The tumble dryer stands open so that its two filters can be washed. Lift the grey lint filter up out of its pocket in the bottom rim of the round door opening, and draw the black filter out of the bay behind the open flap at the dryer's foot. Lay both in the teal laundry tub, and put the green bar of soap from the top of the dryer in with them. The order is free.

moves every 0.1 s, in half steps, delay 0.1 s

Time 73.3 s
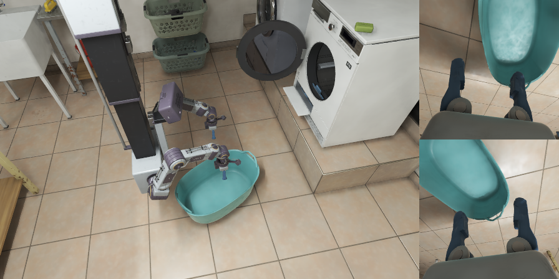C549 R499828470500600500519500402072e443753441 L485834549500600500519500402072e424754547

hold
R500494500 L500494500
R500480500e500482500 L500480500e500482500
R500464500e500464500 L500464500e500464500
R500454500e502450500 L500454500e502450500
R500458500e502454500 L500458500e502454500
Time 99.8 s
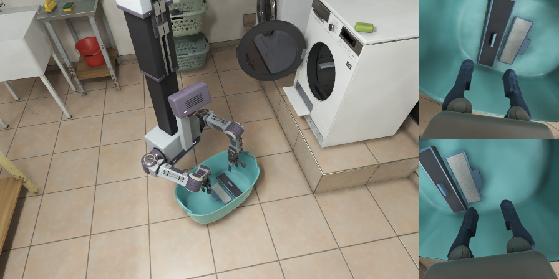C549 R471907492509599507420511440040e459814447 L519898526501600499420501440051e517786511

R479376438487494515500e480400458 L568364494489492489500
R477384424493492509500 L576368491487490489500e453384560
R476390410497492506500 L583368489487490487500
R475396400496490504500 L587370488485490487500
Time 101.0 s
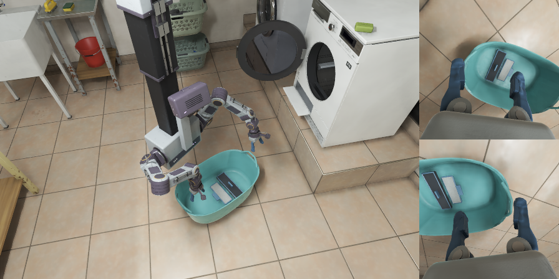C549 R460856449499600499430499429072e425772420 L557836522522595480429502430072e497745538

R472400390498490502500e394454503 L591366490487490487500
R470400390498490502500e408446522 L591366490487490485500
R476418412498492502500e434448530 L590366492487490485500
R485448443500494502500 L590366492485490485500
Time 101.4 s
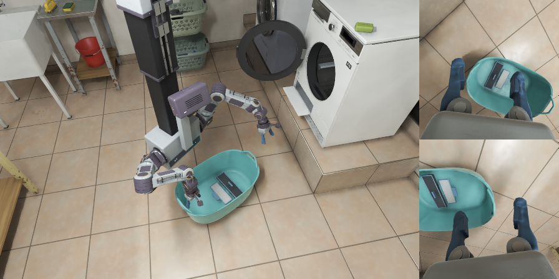C549 R456841432499600499434498425072e407766419 L571815520530592475433502426072e496743544

L590366492485490485500
L592366492485490485500
L591366490487490485500
L591368490487490485500
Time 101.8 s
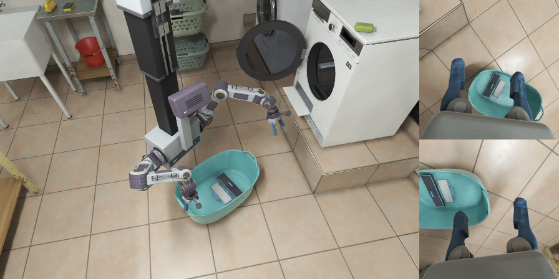C549 R455836427498600499435498424072e402762421 L586792519539587469437500422072e503745551

L574392494489492487500
L546430498
hold
hold
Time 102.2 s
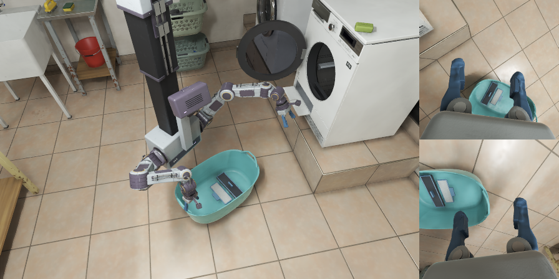C549 R455836427498600499435498424072e403762421 L595779518544584467440500420072e509749552

hold
hold
L502500500
R500496500 L502498500
R500490500e500488502 L500490500e500490500
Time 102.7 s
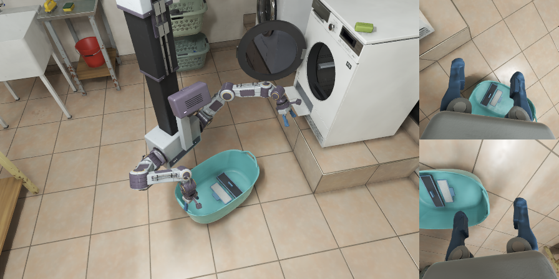C549 R455836427498600499435498424072e403762421 L595778518545583467440500420072e510749552

R500478500e500478500 L500478500e500478500
R500466500e500464500 L500466500e500464500
R500454500e500454500 L500454500e500454500
R500442500e498444502 L500442500e502448500
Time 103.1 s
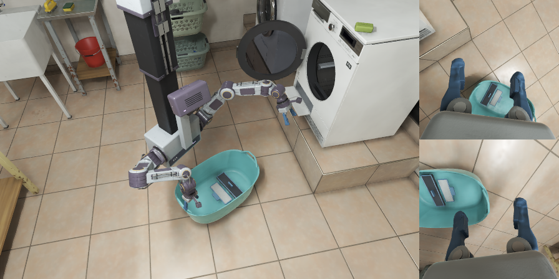C549 R455833427498600499435498424072e403759421 L595775518545583467440500420072e510747552

R500430500e496438504 L500430500e504446500
R500432500e498438504 L500432500e502444500
R500436500e498440502 L502436498e502444500
R500442500e500442500 L500442498e500442500
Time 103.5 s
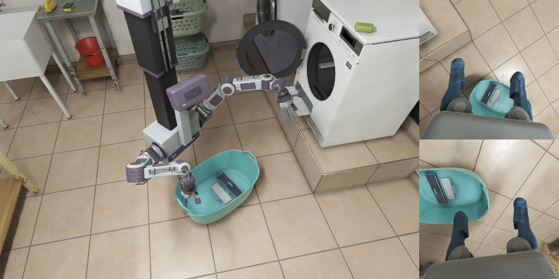C549 R455822427498600499435498424072e402750422 L595764518545583467440500420072e510739552

R500442500e500442500 L500442500e500442500
R500442500e500442500 L500442502e500442500
R500444500e500442500 L500444502e500442500
R500442500e500442500 L500442500e500442500
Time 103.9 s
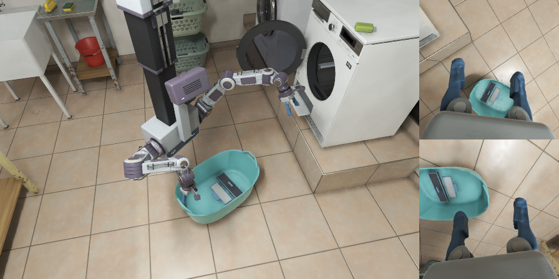C549 R455813427498600499435498424072e402741422 L595755518545583467440500420072e511730552

R500444500e500444500 L500444500e500442500
R500444500e500444498 L500446498e500442500
R500444500e500444500 L500444500e500442500
R500442500e500442500 L500442500e500442500
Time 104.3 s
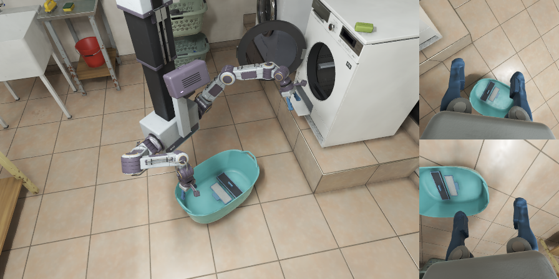C549 R455804427498600499435498424072e402732422 L596746518545583467440500420072e511721552

R500442500e500442500 L500440500e500442500
R500442500e500442500 L500442500e500442500
R500442500e500442500 L500444500e500442500
R500442500e500442500 L500442500e500442500
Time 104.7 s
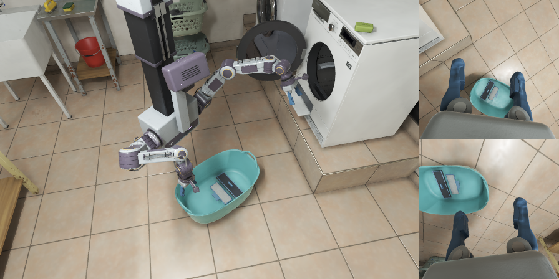C549 R455795427498600499435498424072e402723422 L595737518545583467440500420072e511712552

R500442500e500442500 L500442500e500442500
R500444500e500442500 L500444500e500442500
R500444500e500444500 L500444500e500442500
R500446500e500444500 L500446500e500442500
